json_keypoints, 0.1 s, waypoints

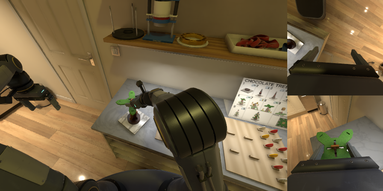R 510 57 1080, 51 58 -64, 75 -66 -1, 77. L 400 463 1164, 0 0 -100, 0 100 0, 110. Base. Camera 54 0 1585, 70 -2 -71, -3 -100 0
{"right": {"points": [449.6, -12.1, 1156.6, 474.3, 89.4, 1080.3, 546.5, 25.3, 1079.5]}, "left": {"points": [400.3, 463.2, 1284.0, 400.1, 528.2, 1164.0, 400.0, 398.2, 1164.1]}, "base": [0.0, 0.0, 0.000]}

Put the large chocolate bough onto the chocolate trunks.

{"right": {"points": [448.7, -12.3, 1153.9, 475.8, 86.6, 1076.6, 543.9, 25.9, 1076.7]}, "left": {"points": [400.5, 462.3, 1284.8, 400.4, 527.4, 1164.8, 400.4, 397.4, 1164.7]}, "base": [0.2, 0.4, 0.000]}
